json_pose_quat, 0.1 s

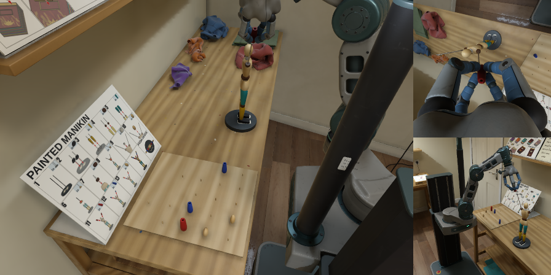R 363 390 435, 41 9 -91, -78 55 -29, 17, tips 0 -18 157, 17 0 157, 0 18 157, -19 0 157. Base. Camera -446 306 758, 70 20 -68, 28 -96 0
{"arm": {"position": [0.363, 0.390, 0.435], "rotation": [0.204, -0.469, 0.857, -0.060], "gripper": 0.017, "thumb": [0.000, -0.018, 0.157], "index": [0.017, 0.000, 0.157], "middle": [0.000, 0.018, 0.157], "ring": [-0.019, 0.000, 0.157]}, "base": [0.000, 0.000, 0.000]}

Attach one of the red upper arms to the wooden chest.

{"arm": {"position": [0.371, 0.393, 0.433], "rotation": [0.219, -0.467, 0.854, -0.062], "gripper": 0.002, "thumb": [0.000, -0.017, 0.157], "index": [0.013, 0.000, 0.156], "middle": [0.000, 0.014, 0.155], "ring": [-0.015, 0.000, 0.156]}}
